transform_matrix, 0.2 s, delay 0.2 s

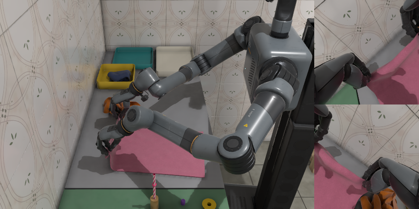R 654 51 916, 11 2 -99, 99 8 12, 0, tips 17 41 122, 25 59 125, 6 57 125, -13 51 121. L 651 256 915, 12 -1 -99, -99 7 -12, 0, tips 17 -43 121, 24 -49 123, 6 -58 125, -13 -49 121. Base. Camera 379 1099 1734, 8 -81 -58, -99 -10 0
right matrix: -0.084 0.990 0.115 0.654 0.996 0.082 0.017 0.051 0.007 0.116 -0.993 0.916; gripper: 0.000; thumb: 0.017 0.041 0.122; index: 0.025 0.059 0.125; middle: 0.006 0.057 0.125; ring: -0.013 0.051 0.121
left matrix: -0.070 -0.991 0.115 0.651 -0.998 0.069 -0.006 0.256 -0.002 -0.116 -0.993 0.915; gripper: 0.000; thumb: 0.017 -0.043 0.121; index: 0.024 -0.049 0.123; middle: 0.006 -0.058 0.125; ring: -0.013 -0.049 0.121
base: 0.000 0.000 0.000

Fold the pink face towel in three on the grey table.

right matrix: -0.082 0.980 0.183 0.619 0.997 0.080 0.018 0.050 0.003 0.184 -0.983 0.936; thumb: 0.020 0.064 0.111; index: 0.024 0.041 0.118; middle: 0.006 0.047 0.121
left matrix: -0.070 -0.980 0.185 0.616 -0.998 0.068 -0.015 0.256 0.002 -0.185 -0.983 0.936; thumb: 0.020 -0.064 0.111; index: 0.023 -0.037 0.117; middle: 0.006 -0.047 0.121
